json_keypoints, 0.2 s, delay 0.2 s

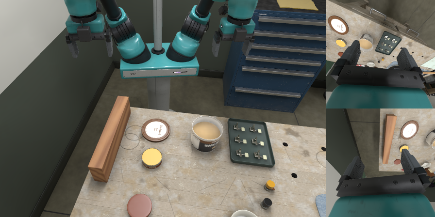R 622 -240 331, 0 0 -100, 0 100 0, 94. L 594 207 299, 0 0 -100, 0 100 0, 94. Camera 1227 -76 694, -69 6 -72, 8 100 1
{"right": {"points": [621.6, -239.8, 451.1, 621.6, -296.8, 331.1, 621.5, -182.8, 331.1]}, "left": {"points": [594.0, 207.5, 419.4, 594.2, 264.2, 299.2, 594.0, 150.2, 299.5]}}

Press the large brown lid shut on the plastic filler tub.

{"right": {"points": [620.0, -234.5, 444.0, 617.5, -291.4, 324.0, 622.4, -177.5, 324.1]}, "left": {"points": [601.6, 201.1, 414.3, 597.8, 256.8, 293.8, 603.5, 143.0, 294.9]}}
